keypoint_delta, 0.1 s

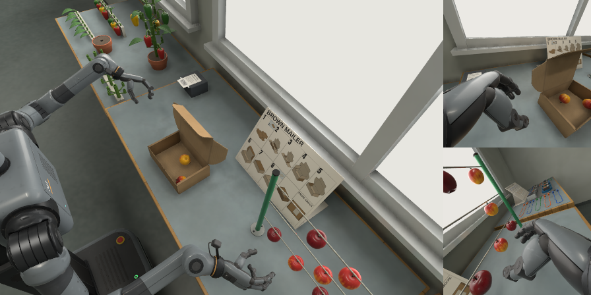R 144 946 242, 77 40 50, 53 3 -85, 69, tips 19 6 123, 28 92 125, 6 91 125, -12 33 95. L -346 895 955, 29 79 -54, -88 0 -48, 49, tips 17 -14 123, 27 -79 125, 6 -80 125, -16 -80 121. Base. Camera 1895, 1 80 60, 100 -2 0

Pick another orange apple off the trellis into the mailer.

R521520487532471487510488467t500500500i500501500r500500501 L500500500497501498505501502t500500500i500499500m500499500r500500500 B500500500
